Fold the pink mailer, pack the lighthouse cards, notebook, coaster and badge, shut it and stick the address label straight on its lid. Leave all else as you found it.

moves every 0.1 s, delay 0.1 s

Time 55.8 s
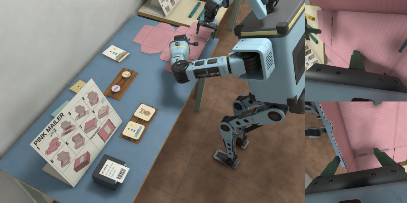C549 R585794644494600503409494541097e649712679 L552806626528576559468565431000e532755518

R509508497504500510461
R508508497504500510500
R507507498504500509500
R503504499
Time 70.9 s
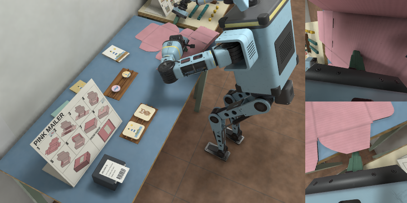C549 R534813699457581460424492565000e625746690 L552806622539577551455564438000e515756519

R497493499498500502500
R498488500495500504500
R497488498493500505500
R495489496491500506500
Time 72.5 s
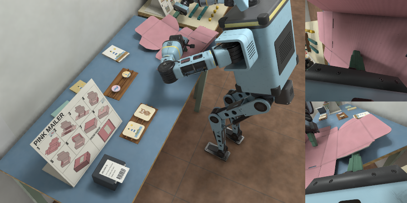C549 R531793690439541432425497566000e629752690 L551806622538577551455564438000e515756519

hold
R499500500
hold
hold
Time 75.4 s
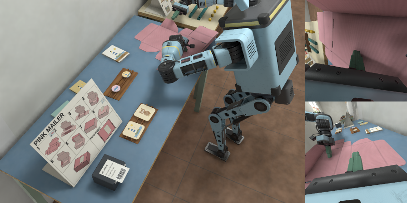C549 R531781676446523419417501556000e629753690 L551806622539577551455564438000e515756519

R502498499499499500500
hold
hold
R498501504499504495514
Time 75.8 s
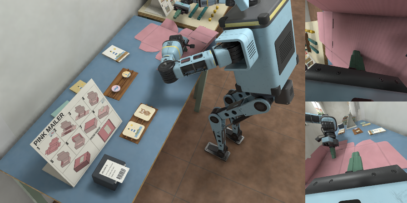C549 R533778674448522418416502554000e632753691 L551806622539577551455564438000e515756519

R498502507498508489509
R498503509498509487500
R498504508498509486500
R498504507498509486503
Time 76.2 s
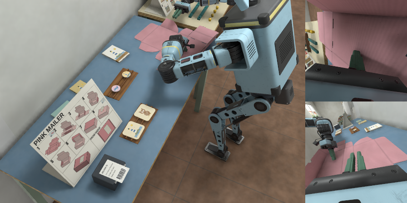C549 R533779676444527422422513561008e635751693 L551806622538577551455564438000e515756519

R497504507498509487506
R498504508498509487500
R498504508498509486504
R498503509498510486500
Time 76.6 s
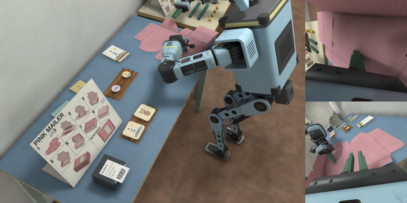C549 R532780679440537429435530570014e638748695 L551806622539577551455564438000e515756519

R499504508499510487503
R499504508499509487500
R499504508498509487504
R498503508498509487500e498484503
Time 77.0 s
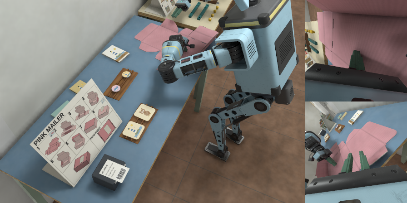C549 R532781682439547437453543577021e639743697 L551806622538577551455564438000e515756519

R499504507498509486504
R499504507498509486500
R499504506498509487503
R499503507498509487500
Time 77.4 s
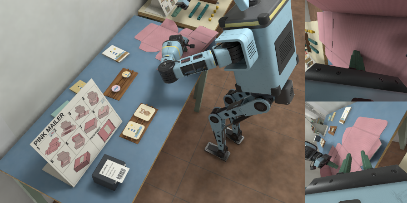C549 R532782685441557443474553581029e638737698 L551806622539577551455564438000e515756519

R500503507498509486504
R500504508499509486500
R499504508499509487503
R499504508498510487500
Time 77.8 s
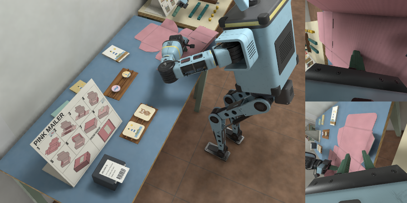C549 R532784688446567449496558581036e635731698 L551806622539577551455564438000e515756519

R499504508498510486504
R500504507498509486500
R500503507498509487503
R500503507498509487500
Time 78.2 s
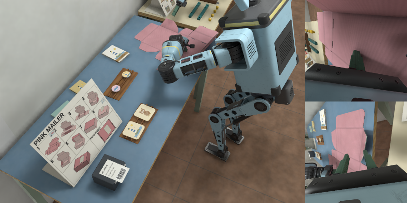C549 R532785691453576454520560578043e631727696 L551806622539577551455564438000e515756519

R500503507499509486504
R500503507499509486500
R499502506498508488500
R499502504499505492500
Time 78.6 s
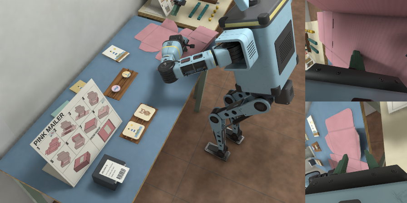C549 R533785693463583458542555572050e625724693 L551806622539577551455564438000e515756519

R499502502500502497500
hold
hold
R497510500497500501493
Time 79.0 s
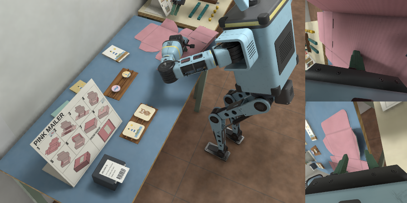C549 R533786694467585459549553569050e622724692 L551806622539577551455564438000e515756519

R494519499494500502485
R492522497493500502500
R492519495494500502491
R492519493
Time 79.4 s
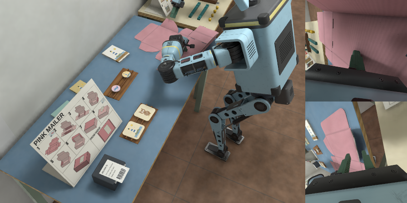C549 R531791694465581453547559566035e619730689 L551806622539577551455564438000e515756519

R492520493499500500491
R490519490
R491518490
R494511494
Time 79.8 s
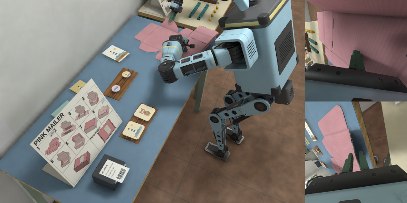C549 R528799690464579451547561564018e614736685 L551806622539577551455564438000e515756519

hold
R499501501
R499501501500500500482
hold
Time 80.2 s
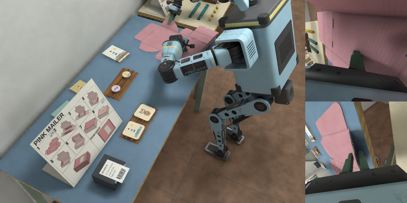C549 R526802688464579451547561564018e613738683 L551806622538577551455564438000e515756519

hold
R500502501
hold
hold
hold
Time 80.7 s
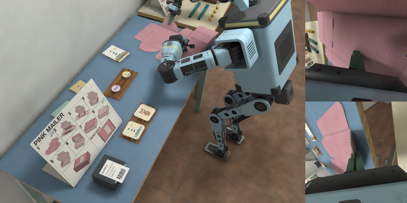C549 R526801687464579450546562564003e613738683 L551806622539577551455564438000e515756519

hold
R501497501503500503500
R502489499506501507500
R504482498508501511500
R505479497508500513500e534477525
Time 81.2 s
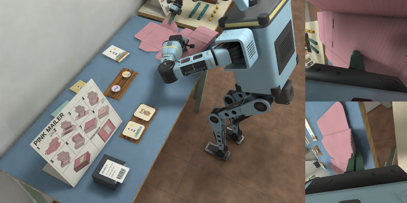C549 R526799687459579454543561566003e618735688 L551806622539577551455564438000e515756519

R506479497508500513500
R507479496507500513500
R508479496507499513500
R509479495507499514500
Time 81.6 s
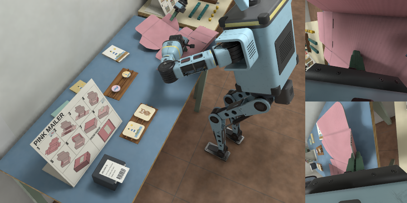C549 R529790685444574464531559575003e633726697 L551806622539577551454564438000e515756519

R510479494507499513500
R510479493507499513500
R511481493507499513500
R512481492507499513500
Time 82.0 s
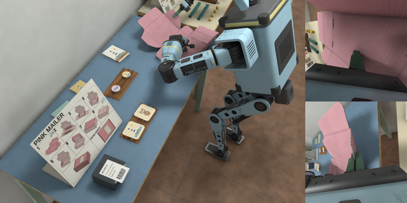C549 R533782683429565472518554582003e644720702 L551806622539577551454564438000e515756519

R511484493506499511500
R508488492505499509500
R507490492504499508500e489455488
R509489492504498508500e493462489
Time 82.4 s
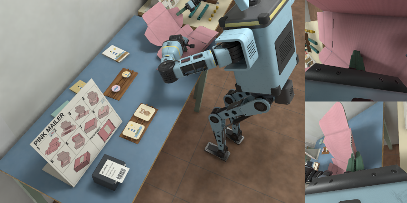C549 R538775679419555478508547588003e649708702 L551806622538577551454564438000e515756519

R511489492505499509500e505484497
R512490492505499509500e512496502
R508495496503499505500 L501514499
hold
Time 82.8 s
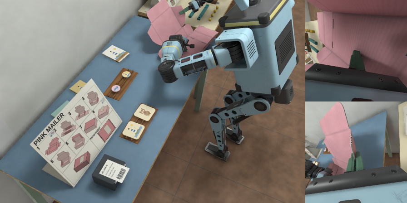C549 R542771676413545481501541591003e648697699 L551806622538577551455564438000e515755519

R500500501500500499500
hold
hold
R507495496503499505500e512506505
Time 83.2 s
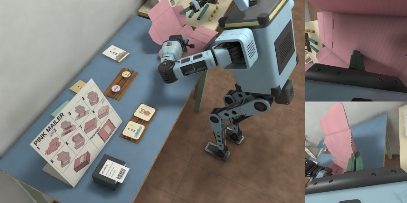C549 R543770676412544481500539592003e649697699 L551806622538577551455564438000e515756519

R515490491506499511500e520509507
R519489489508499513500e521510507
R518491488508498513500
R518492487508498513500e522518508
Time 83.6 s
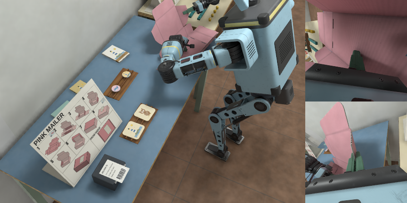C549 R548768672407534484495531595003e655699701 L551806622538577551455564438000e515756519

R518493486508497514500 L501514498
R519494486509497513500e522527507
R518495486509498513500e522528506
R517497487508498512500e520527504
